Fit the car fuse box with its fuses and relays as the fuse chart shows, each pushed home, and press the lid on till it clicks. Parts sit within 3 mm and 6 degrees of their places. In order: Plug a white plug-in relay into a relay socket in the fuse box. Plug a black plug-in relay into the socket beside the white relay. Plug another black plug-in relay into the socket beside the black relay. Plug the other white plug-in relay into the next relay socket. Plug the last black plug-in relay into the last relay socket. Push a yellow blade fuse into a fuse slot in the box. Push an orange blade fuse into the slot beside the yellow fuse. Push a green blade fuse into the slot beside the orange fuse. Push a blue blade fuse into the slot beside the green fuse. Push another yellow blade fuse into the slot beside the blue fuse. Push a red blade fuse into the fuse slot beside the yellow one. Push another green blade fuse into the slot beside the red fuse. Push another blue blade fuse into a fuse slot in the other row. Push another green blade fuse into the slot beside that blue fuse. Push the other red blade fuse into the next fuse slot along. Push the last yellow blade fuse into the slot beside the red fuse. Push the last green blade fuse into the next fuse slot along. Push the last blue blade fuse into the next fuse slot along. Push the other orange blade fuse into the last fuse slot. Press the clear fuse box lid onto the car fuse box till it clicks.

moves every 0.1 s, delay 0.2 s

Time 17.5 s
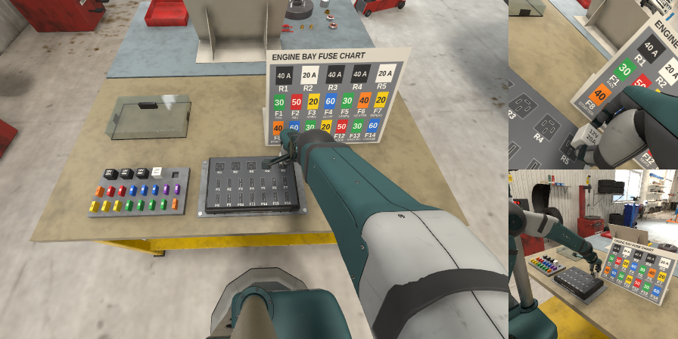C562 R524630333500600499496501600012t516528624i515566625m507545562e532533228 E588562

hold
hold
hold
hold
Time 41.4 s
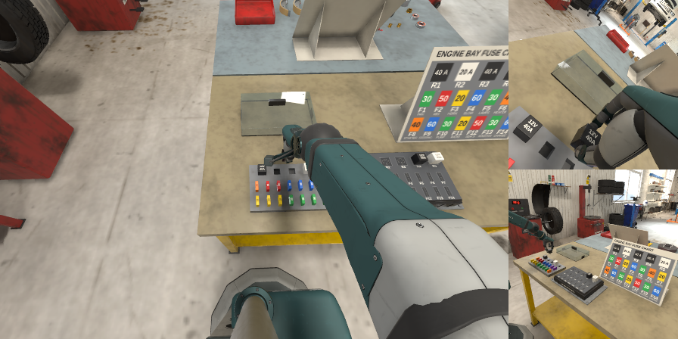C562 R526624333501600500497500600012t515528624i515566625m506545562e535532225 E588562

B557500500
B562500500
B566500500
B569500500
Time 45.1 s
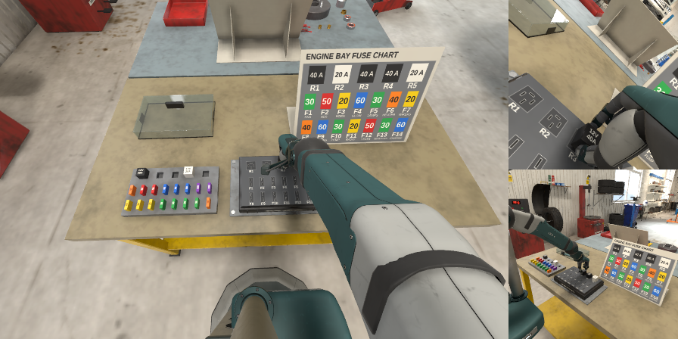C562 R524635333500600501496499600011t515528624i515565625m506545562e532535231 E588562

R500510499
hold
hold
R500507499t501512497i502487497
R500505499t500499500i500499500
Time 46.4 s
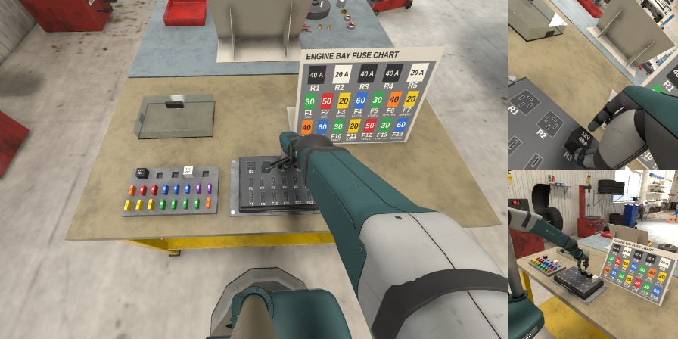C562 R525628331500600500496500600018t515523624i515570625m506544567e532533226 E588562

Rm500500505
hold
Rm500500502
Rm500500502 B494500500
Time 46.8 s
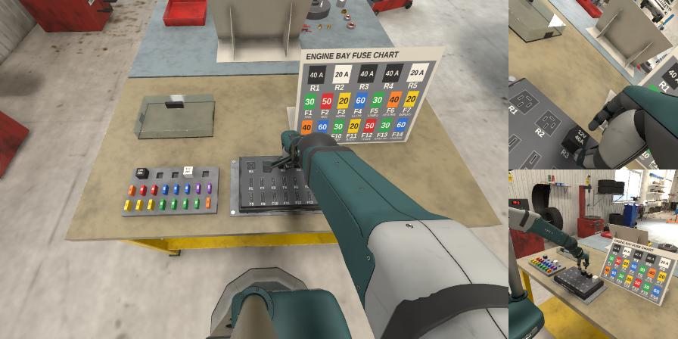C562 R525628331500600500496500600019t515523624i515571625m506543573e532532225 E588562

B483500500
B471500500
B460500500
B451500500
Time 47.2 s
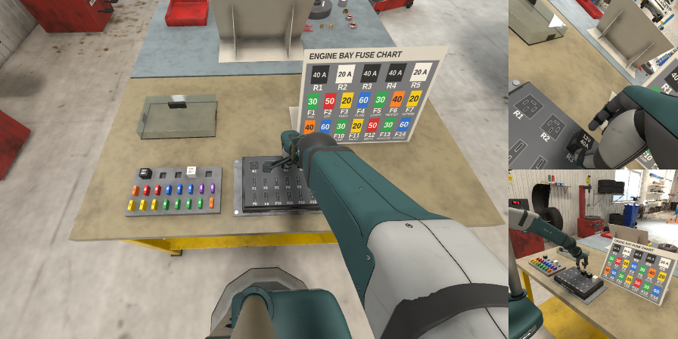C562 R525628331500600500496500600019t515523624i515571625m506543574e534532225 E588562

B443500501
B437500501
B433500500
B433500500
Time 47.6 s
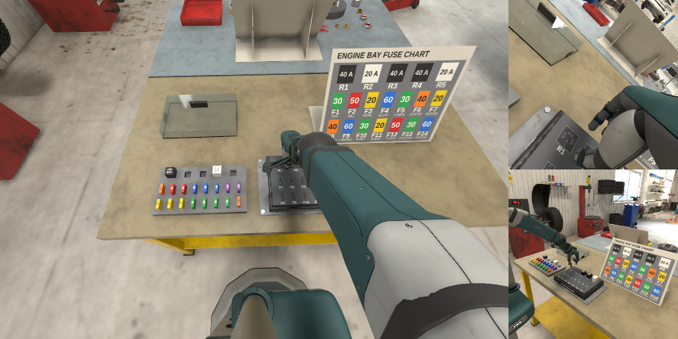C562 R525628331500600500496500600019t515523624i515571625m506543574e536532225 E588562

B435500501
B439500501
B444500500
B452500500
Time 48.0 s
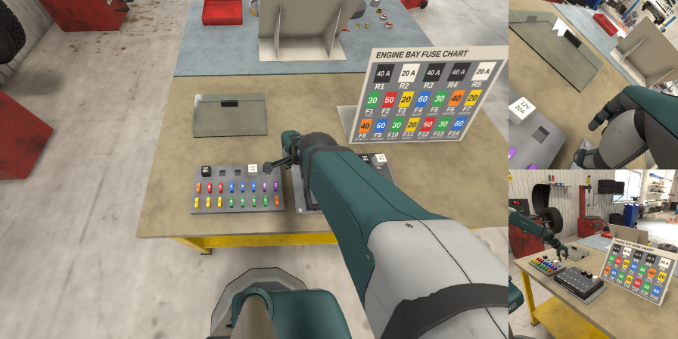C562 R525628331500600500496500600019t515523624i515571625m506543574e533532225 E588562

B462500500
B473500500
B486500500
hold
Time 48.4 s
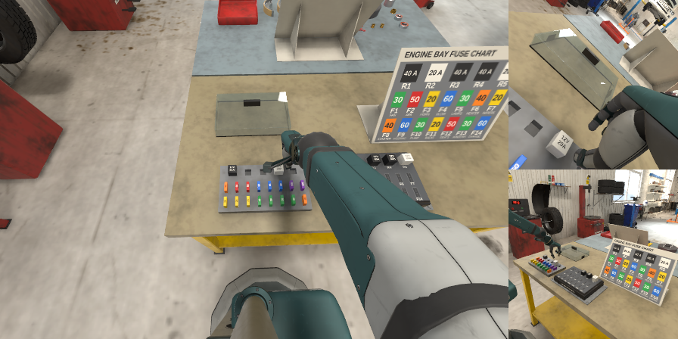C562 R526628331500600500496500600019t515523624i515571625m506543574e533532225 E588562

hold
hold
hold
hold
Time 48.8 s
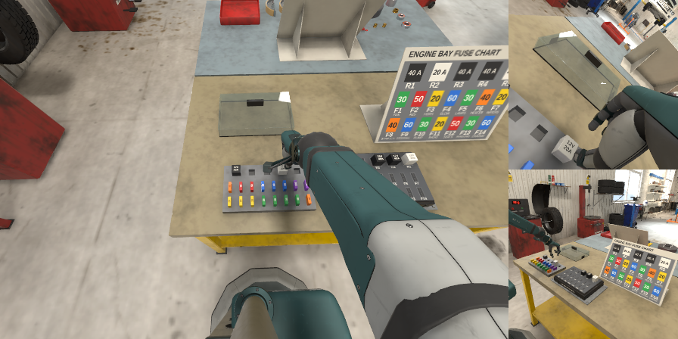C562 R525628331500600500496500600019t515523624i515571625m506543574e533532225 E588562

hold
R500515500
R500529499
R500531500
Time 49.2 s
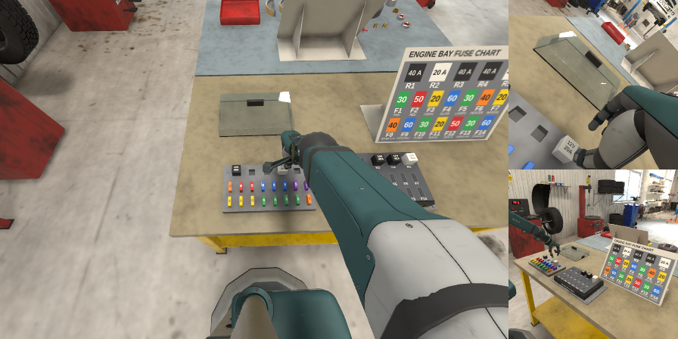C562 R525630331500600500496500600019t515523624i515571625m506543574e532533227 E588562

R500524500
R500517499
R500511499
R500506500
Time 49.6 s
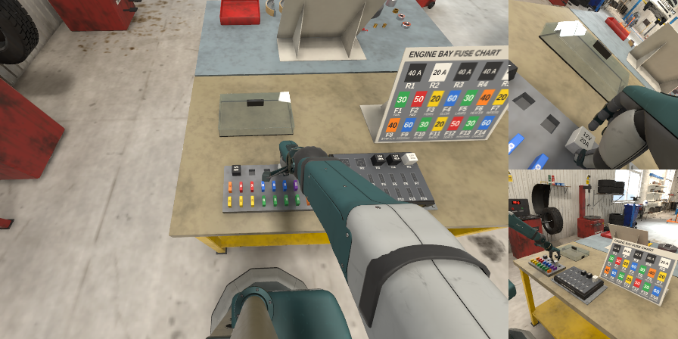C562 R525641331500600500496500600019t515523624i515571625m506543574e532535232 E588562

hold
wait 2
Rt500505500i500494500
Rt501511500i501488500
Ri501488500
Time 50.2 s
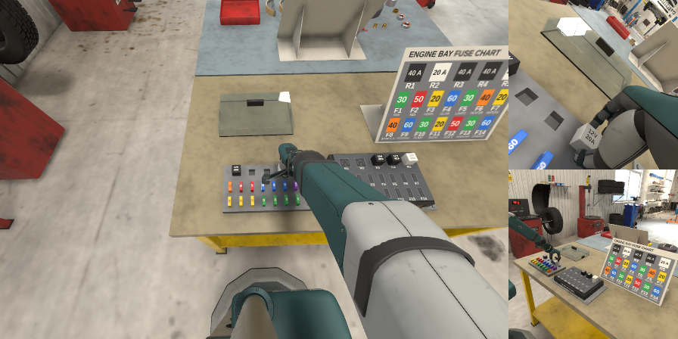C562 R525642331500600500496500600017t515524624i515570625m506543574e532536233 E588562

Rt501500500i500498499
Rt501503498i501494497m500500499
Rt501509497i502490496m500500497
R500499499t501512497i502489497
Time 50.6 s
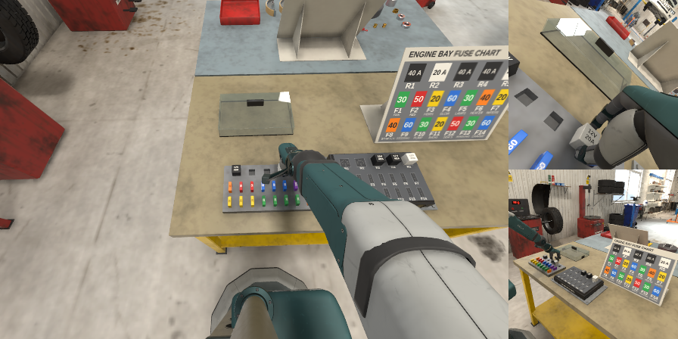C562 R525642331500600500496500600013t515526625i515566626m506543574e532536233 E588562

R500493499m500500497
R500485500m500500497
R501470501m500500497
R501459502500501500500m500500497
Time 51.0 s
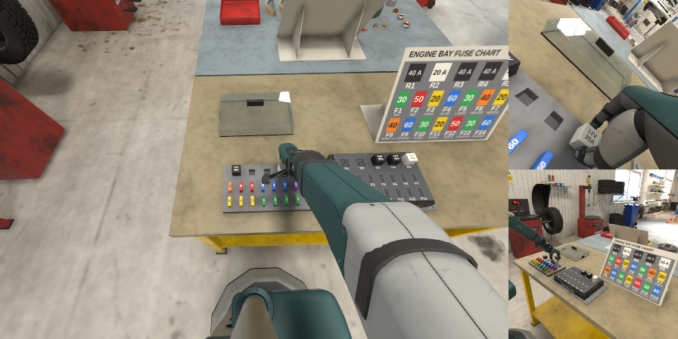C562 R525641331500600500496500600012t515527624i516565625m507543571e532535231 E588562

R501461504
R501472506m500500497
R501486504
R500495501m500500497
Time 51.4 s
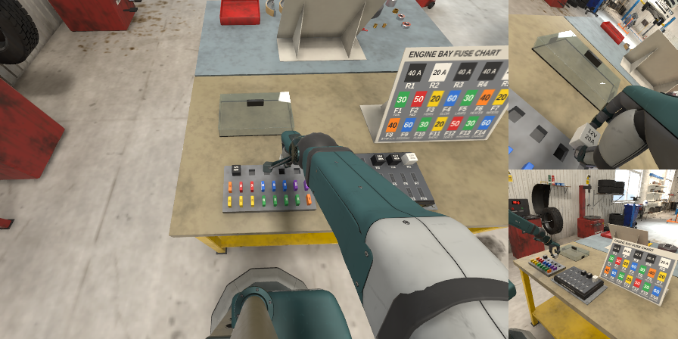C562 R526626332500600500497500600012t515527624i516565625m507543567e532532225 E588562

hold
hold
Rm500501498
hold
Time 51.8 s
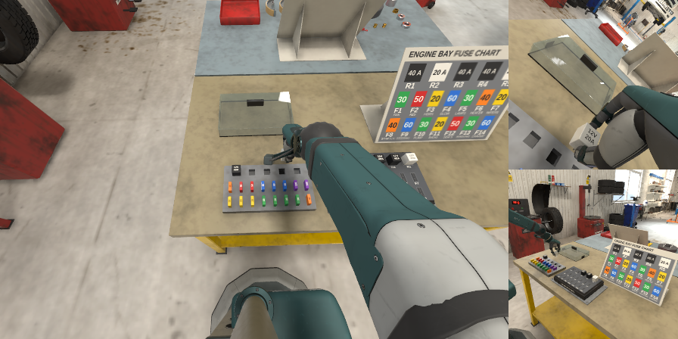C562 R526623333500600500497500600012t515527624i516565625m507544564e532532225 E588562

B503500500
B512500500
B525500500
B539500500
B550500500
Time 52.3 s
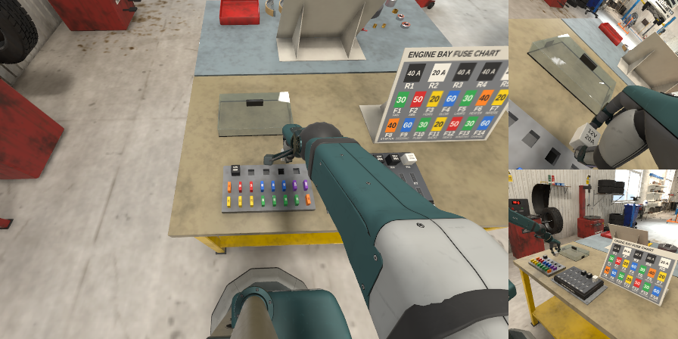C562 R526623333500600500497500600013t515527624i516565625m507544563e535532225 E588562

B558500500
B562500499
B564500499
B563500499
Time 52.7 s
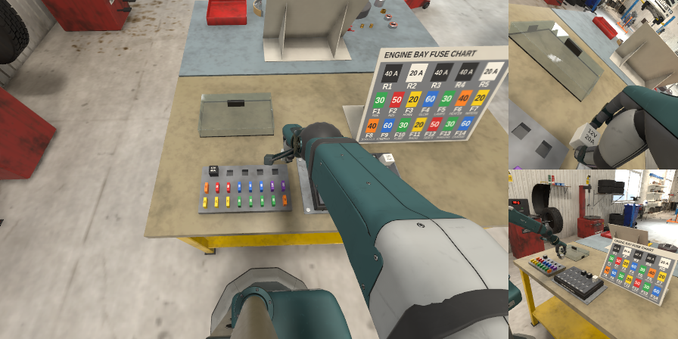C562 R526624333500600500497500600013t515527624i516565625m507544563e536532225 E588562

B558500500
B550500500
B540500500
B528500500
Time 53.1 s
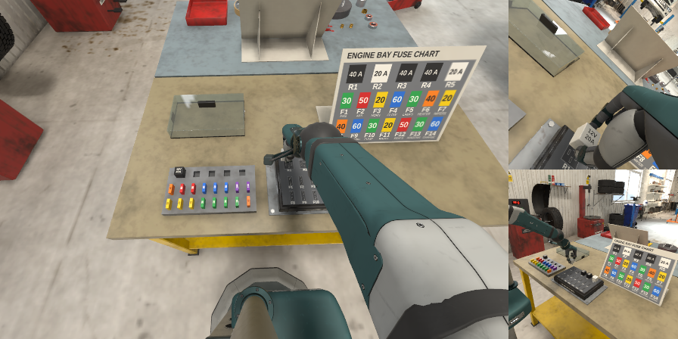C562 R525624333500600500497500600013t515527624i516565625m507544563e532532225 E588562

B514500500
hold
hold
hold
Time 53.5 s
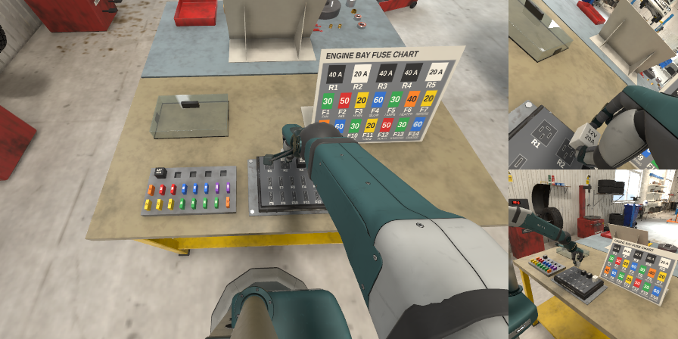C562 R525624333500600500497500600013t515527624i516565625m507544563e532532225 E588562

hold
hold
R503509500
R505518500500501500500t501515496i501486496m500501500
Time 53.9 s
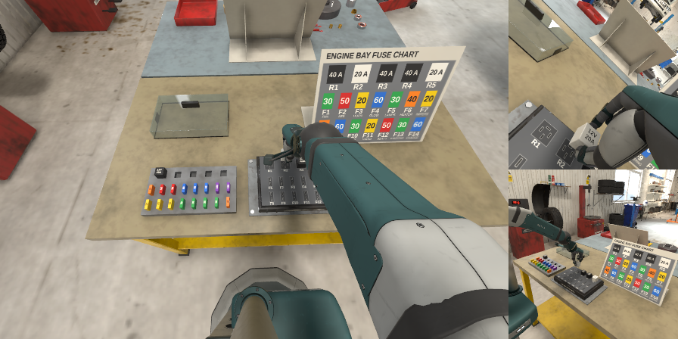C562 R526624333500600500497500600013t515527624i516565625m507544563e532532225 E588562

R504519500t501516495i501485495
R502515500t501517495i502484495
R501509499
R501503500
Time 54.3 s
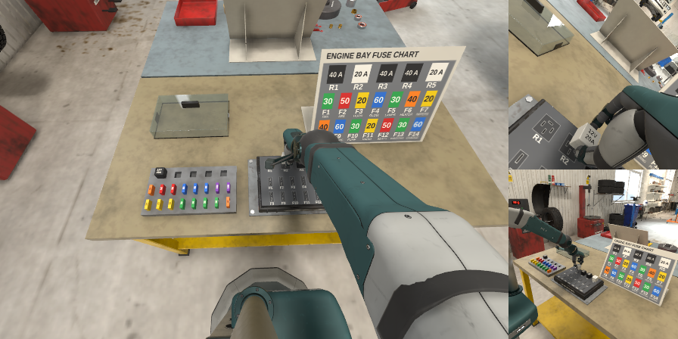C562 R527631333500600500498500600012t515528624i515565625m507545562e533533228 E588562

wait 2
R500500500
R500501500
R500504500
R500507500
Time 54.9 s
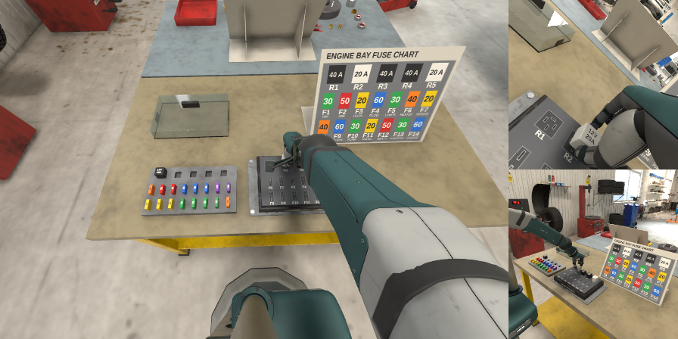C562 R527632333500600500498500600012t515528624i515565625m507545562e533534229 E588562

R500506500
hold
hold
R500508500t502522493i504478493
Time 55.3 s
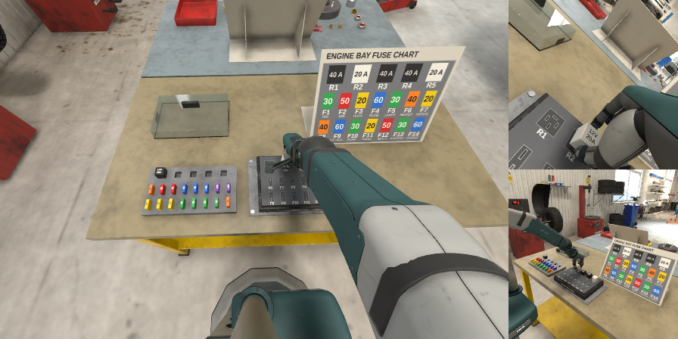C562 R527633333500600500498500600012t515528624i515565625m507545562e533534230 E588562

R500513500t502524492i504477492
R500514500
R500514500
hold
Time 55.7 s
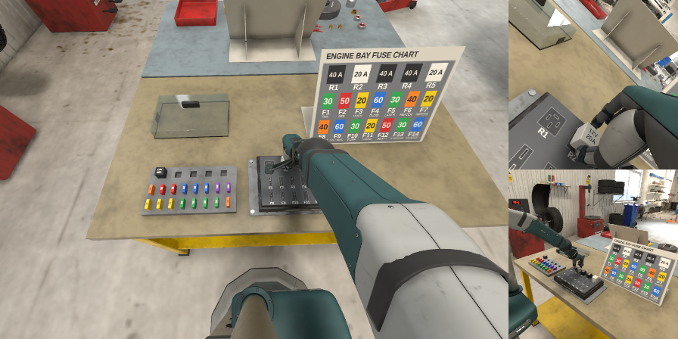C562 R527635334500600500498500600012t515528624i516564625m507545562e533535231 E588562

Ri504477491
hold
hold
R500508499t502518495i502482494
R500505498t500506499i500494499
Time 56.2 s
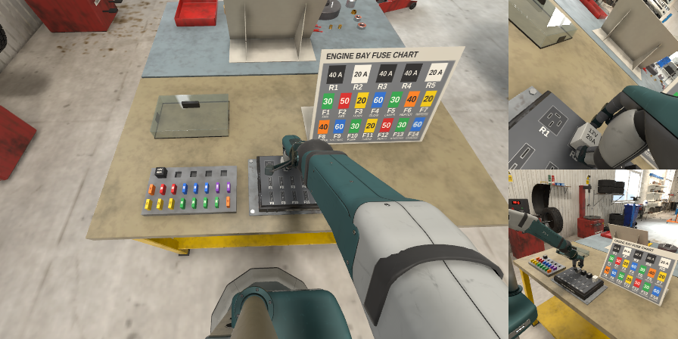C562 R527636334500600501498499600012t515527624i517564625m507545562e533535232 E588562

R500504498t500499500i500501500
R500501499t499497500i500503500
R500491499t499496500i500503500
R499481499t500497500
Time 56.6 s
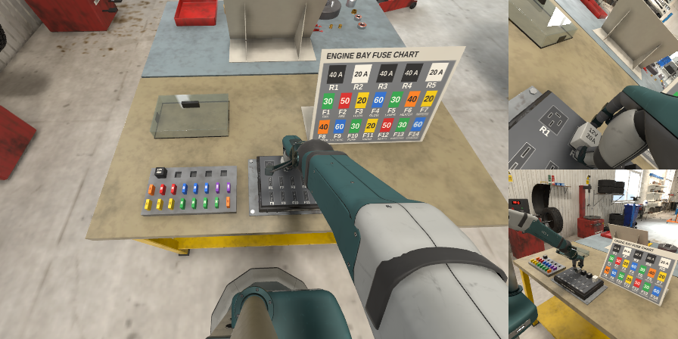C562 R527635333500600500498500600016t515525624i516567625m507545562e533534230 E588562

R496479496t500499500
R494484494500499500500i500501500m500499502
R495491495m500499505
Rt500499501i499502500m500499506
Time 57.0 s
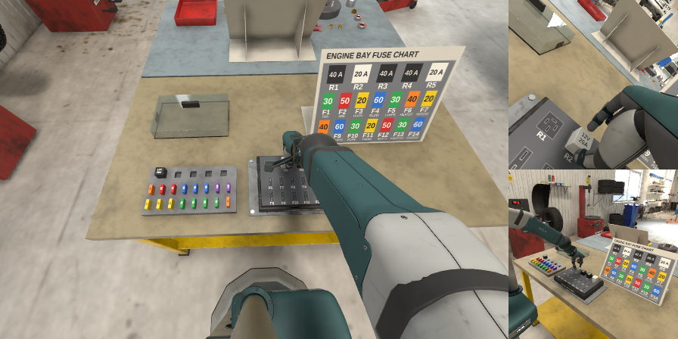C562 R526628332500600500497500600018t515524624i516569625m507545563e533532226 E588562

Rm500500506
Rm500500506
Rt501500500m500499505
Rm499500502 B495500500
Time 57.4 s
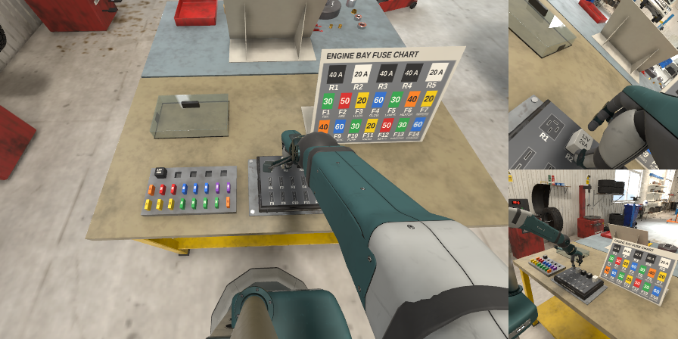C562 R525628331500600500497500600020t514522625i515571625m507544570e532532225 E588562

Rm499500502 B486500500
Rm500500501 B475500500
B466500500
B457500500
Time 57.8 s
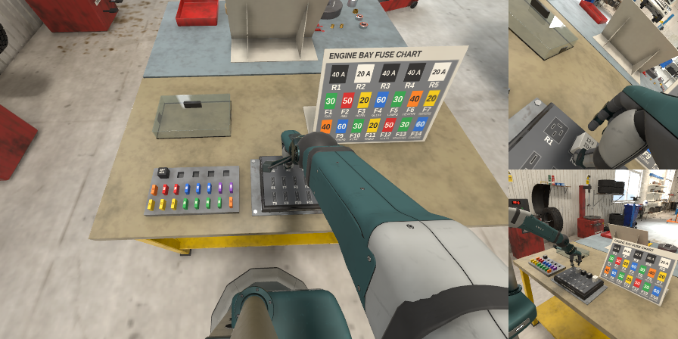C562 R525628331500600500497500600019t515523625i515571625m506543574e534532225 E588562

B449500500
B442500500
B437500500
B433500500
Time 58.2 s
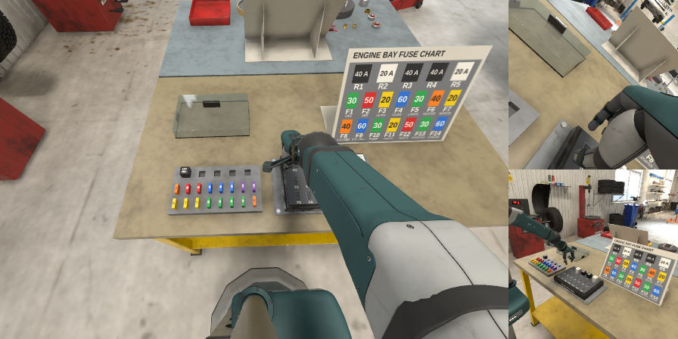C562 R525628331500600500497500600019t515523625i515571625m507543574e536532225 E588562

B431500500
B430500500
B431500500
B433500500
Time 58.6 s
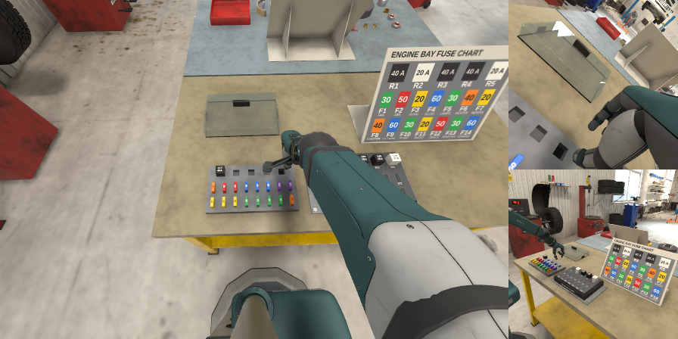C562 R525628331500600500497500600019t515523625i515571625m507543574e536532225 E588562

B438500501
B443500501
B450500500
B458500500
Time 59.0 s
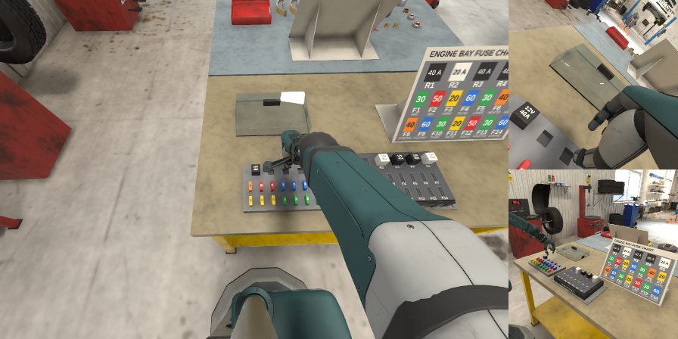C562 R525628331500600500497500600019t515523625i515571625m507543574e535532225 E588562

B467500500
B476500500
B487500500
hold
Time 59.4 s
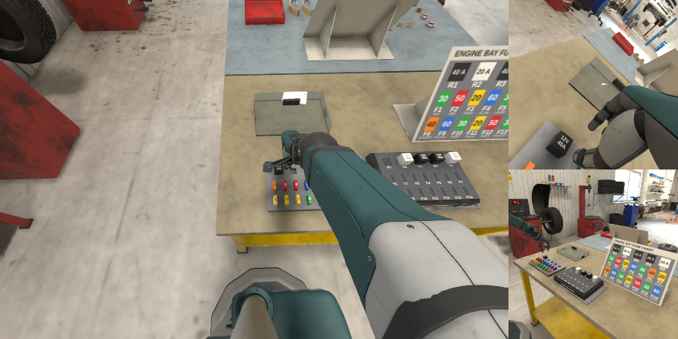C562 R526628331500600500497500600019t515523625i515571625m507543574e533532225 E588562

hold
hold
hold
hold
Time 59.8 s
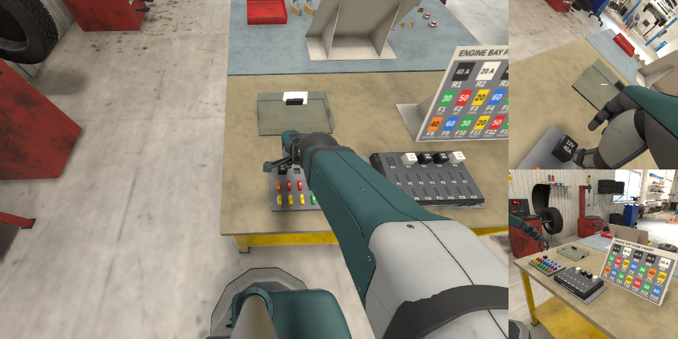C562 R525628331500600500497500600019t515523625i515571625m507543574e532532225 E588562

hold
R499515500
R499529500
R499532500
R500526500
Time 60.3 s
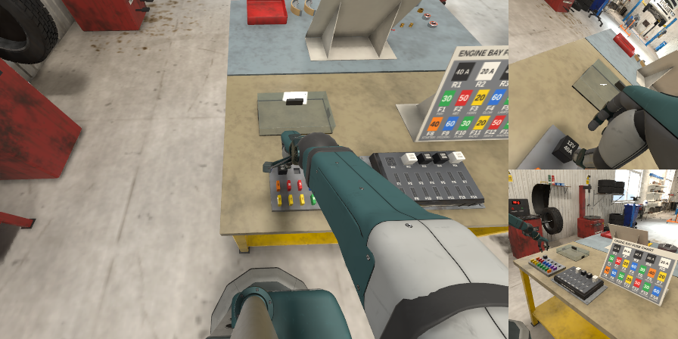C562 R525632331500600500497500600019t515523625i515571625m507543574e532533228 E588562

R500518499
R500511500
hold
hold
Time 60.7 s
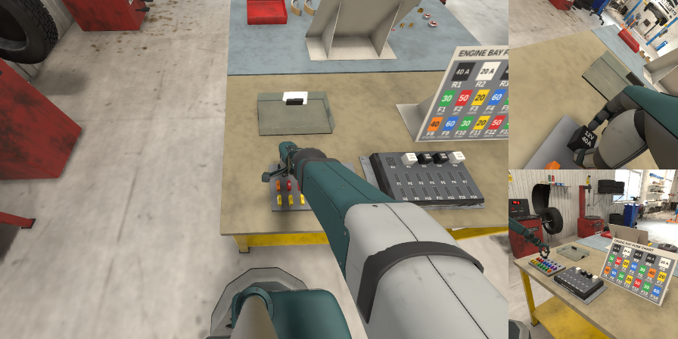C562 R525642331500600500497500600019t515523625i515571625m507543574e532535233 E588562

hold
Rt500513500i501488500
hold
Rt500507500i500492500
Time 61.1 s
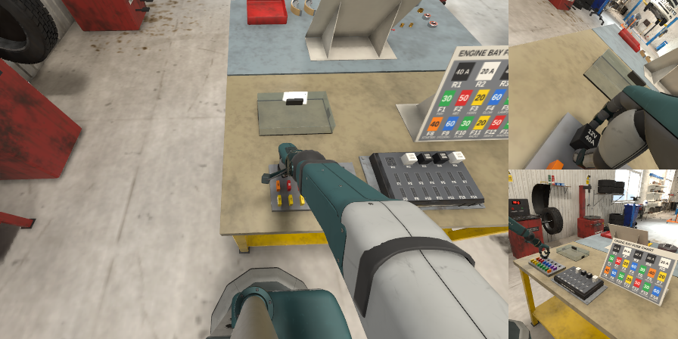C562 R525642331500600500497500600013t515527625i515567626m507543574e532536233 E588562

Rt500504498i500495498
Rt501509496i501490496m500500497
Rt501512496i502488496
R500497499m500500497
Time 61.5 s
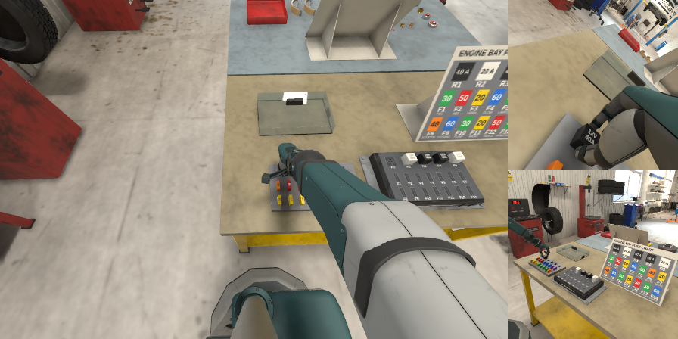C562 R525642331500600500497500600012t515527625i515565626m507544572e532535233 E588562

R500490499t501514497i502488497m500500497
R500478500m500500497
R501463502m500500497
R501459503
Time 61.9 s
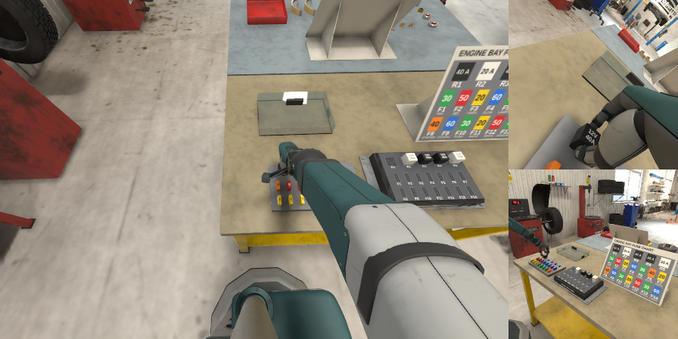C562 R525638331500600500497500600012t515528625i516566626m507544569e532534230 E588562

R501467504i501487496m500500497
R501481504
hold
R500498500m500501497
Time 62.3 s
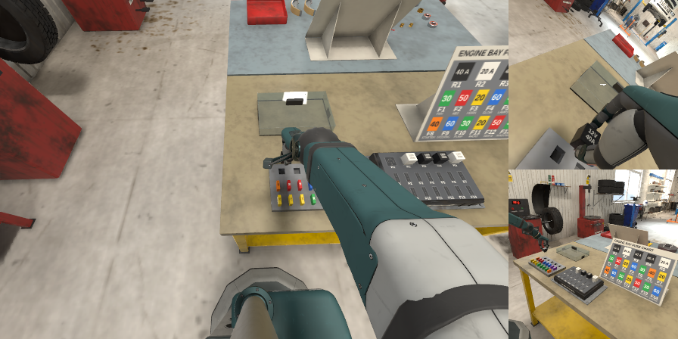C562 R525624333500600500497500600011t515528625i515566626m507544566e532532225 E588562

hold
hold
B502500500
B510500500
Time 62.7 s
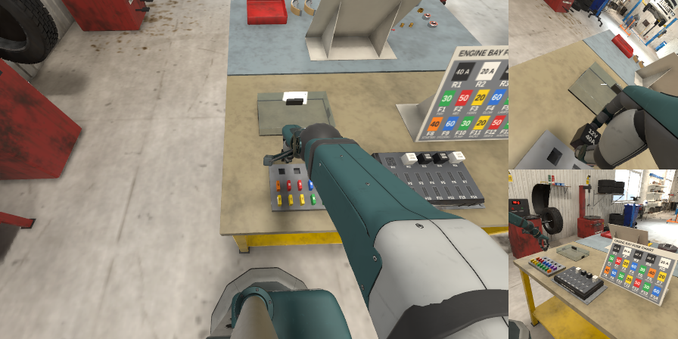C562 R525624333500600500497500600012t515528625i515566625m507545563e532532225 E588562

B521500500
B532500500
B541500500
B550500500
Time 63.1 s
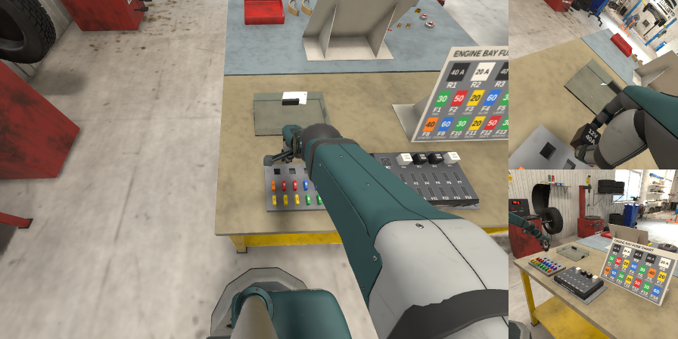C562 R526624333500600500497500600012t515528625i515566625m507545563e531532225 E588562

B557500500
B563500500
B566500500
B568500501
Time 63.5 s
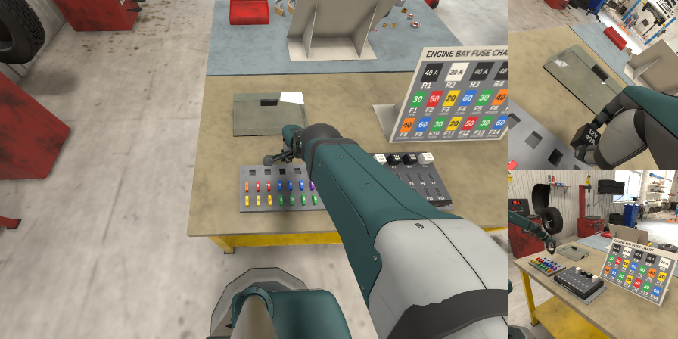C562 R526624333500600500497500600012t515528625i515566625m507545563e533532225 E588562

B568500501
B567500500
B563500500
B557500500
